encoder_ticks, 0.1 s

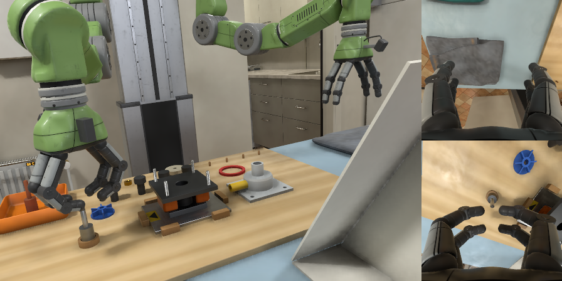R joints 11 31 15 57 134 129 6, 608 -300 86, 0 0 -100, -45 89 0, 22, tips 18 -18 130, 18 19 130, -18 19 130, -18 -19 130. L joints 25 -8 70 50 122 145 -173, 478 386 153, 0 0 -100, 0 -100 0, 126, tips 18 74 147, 18 -74 147, -18 -74 147, -18 74 147. Torso joints 807. Base. Camera 1091 -290 280, -89 38 -25, 41 91 -9
2173,2395,2218,2699,3567,3516,2115,22,18,-18,130,18,19,130,-18,19,130,-18,-19,130,2338,1952,2844,2614,3440,3696,79,126,18,74,147,18,-74,147,-18,-74,147,-18,74,147,807,0,0,2048

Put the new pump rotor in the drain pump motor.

2172,2395,2204,2698,3586,3486,2134,19,18,-17,129,18,15,128,-18,15,128,-18,-14,129,2338,1951,2845,2615,3440,3696,78,126,18,74,147,18,-74,147,-18,-74,147,-18,74,147,807,0,0,2048
